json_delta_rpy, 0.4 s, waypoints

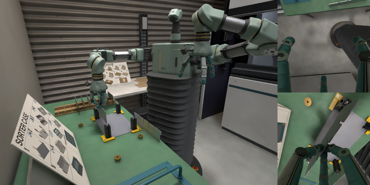R 556 -192 139, 2 0 -100, -91 41 -2, 0, tips 0 -9 146, 5 3 146, -6 4 146. L 362 271 320, 0 0 -100, 0 -100 0, 142, tips 0 82 147, 71 -41 147, -71 -41 147. Base. Camera 1041 464 472, -75 -58 -32, -61 79 -3

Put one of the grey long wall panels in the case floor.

{"right": {"position": {"x": 0.3, "y": -0.2, "z": -11.8}, "rotation": {"roll": 0.0, "pitch": -0.2, "yaw": 0.1}, "grip": 0.06, "thumb": {"thumb_x": 0.0, "thumb_y": 15.5, "thumb_z": -8.6}, "index": {"index_x": -17.7, "index_y": -10.7, "index_z": -13.4}, "middle": {"middle_x": 18.5, "middle_y": -10.9, "middle_z": -13.7}}, "left": {"position": {"x": -0.1, "y": -0.1, "z": 0.1}}}
